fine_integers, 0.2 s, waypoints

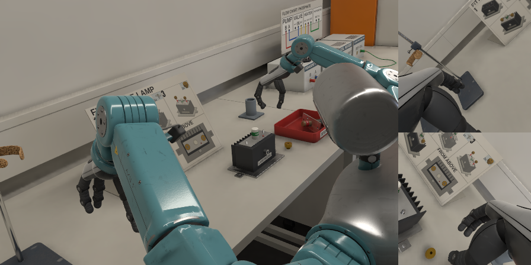R 609 -395 145, 0 0 -100, 95 31 0, 38, tips 15 20 124, 24 74 126, 7 74 126. L 429 398 232, 0 0 -100, -100 0 0, 96, tips 15 12 123, 21 -106 124, 4 -106 125. Base. Camera -79 705 603, 63 -67 -39, -75 -65 -10
60914,-39490,14480,18508,25375,59,3847,1529,2023,12423,2430,7360,12563,690,7381,12570,42879,39804,23233,-22211,22208,-3,9600,1512,1197,12310,2122,-10566,12424,412,-10619,12530,0,0,0

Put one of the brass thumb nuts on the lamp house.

60912,-39490,11380,18514,25382,50,3821,1552,2077,12491,2363,7436,12558,686,7379,12566,42887,39775,23195,-22212,22209,3,9600,1511,1193,12311,2123,-10561,12426,412,-10614,12531,-2,17,0
